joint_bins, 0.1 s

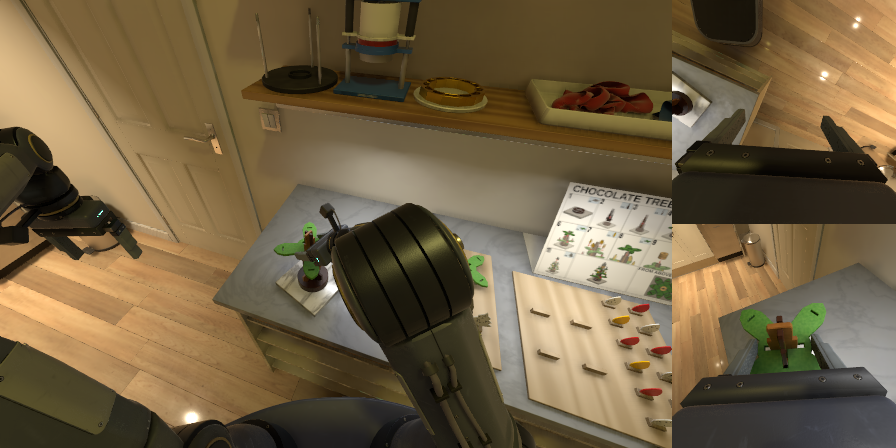R joints -64 50 -56 112 108 39 65, 511 56 1040, 51 58 -64, 75 -66 -1, 77. L joints 4 11 -25 78 -13 82 -27, 400 463 1164, 0 0 -100, 0 100 0, 110. Torso joints 569. Base. Camera 54 0 1585, 70 -2 -71, -3 -100 0

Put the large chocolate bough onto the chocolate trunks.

128 129 129 129 131 128 126 165 128 128 128 128 128 128 128 255 128 128 128 128
